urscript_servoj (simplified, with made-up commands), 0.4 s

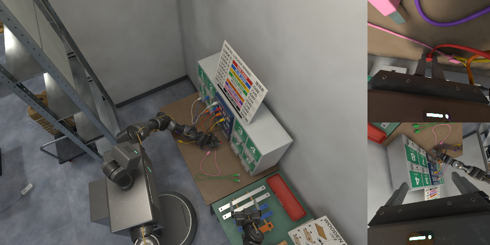R joints 79 56 -82 109 -40 16 70, 540 -171 399, 18 80 -57, -98 22 0, 110. L joints 29 38 -63 70 -6 -29 69, 609 341 18, 67 -4 -74, 6 100 0, 15. Torso joints 924. Base. Camera 308 -339 1643, 5 50 -86, 96 -26 -10
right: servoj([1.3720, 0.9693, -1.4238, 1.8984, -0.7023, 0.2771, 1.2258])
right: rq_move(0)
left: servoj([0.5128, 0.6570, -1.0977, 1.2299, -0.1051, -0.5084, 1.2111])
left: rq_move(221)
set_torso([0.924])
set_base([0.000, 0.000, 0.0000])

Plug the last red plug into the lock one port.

right: servoj([1.3730, 0.9703, -1.4232, 1.9003, -0.7028, 0.2770, 1.2271])
left: servoj([0.4874, 0.6896, -1.0997, 1.3456, -0.0943, -0.5816, 1.2199])
left: rq_move(255)
set_base([0.000, 0.000, 0.0002])
